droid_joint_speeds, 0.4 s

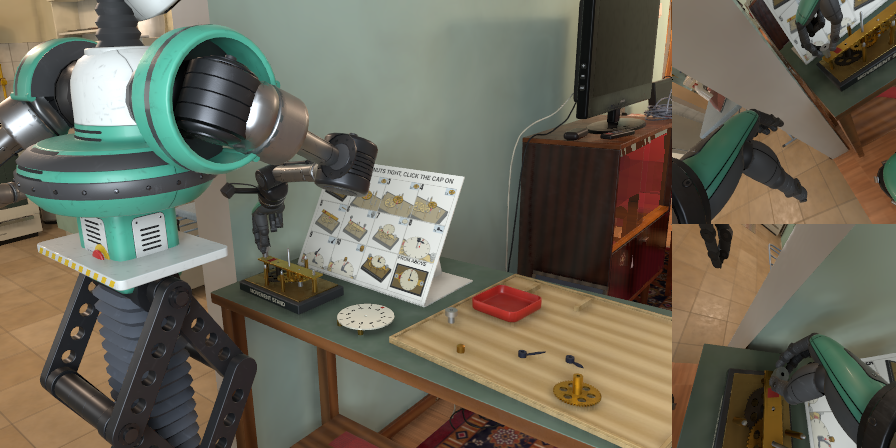R joints 64 3 -93 76 51 -45 21, 412 198 922, 1 -1 -100, 47 88 0, 14, tips 23 34 123, 24 64 126, 5 62 125, -9 40 61, -21 39 54. L joints -57 20 37 139 45 -54 -8, 230 381 941, 0 1 -100, -100 0 0, 96, tips 15 12 123, 21 -106 124, 4 -106 125, -13 -107 122, -28 -104 102. Torso joints 396. Base. Camera -470 -890 1390, 69 66 -29, 68 -73 -5

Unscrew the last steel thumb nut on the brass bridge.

[0.01, -0.13, 0.15, -0.50, 1.27, -0.09, -2.06, 1.00, -0.007, -0.001, 0.000, 0.000, 0.000, 0.000, 0.000, 0.000, 0.000, 0.001, 0.002, -0.006, -0.001, 0.003, -0.006, 0.02, 0.01, -0.01, 0.00, -0.02, -0.02, 0.02, 0.00, 0.000, 0.000, 0.000, 0.000, 0.000, 0.000, 0.000, 0.000, 0.000, 0.000, 0.000, 0.000, 0.000, 0.000, 0.000, 0.000, 0.000, 0.000, 0.000]
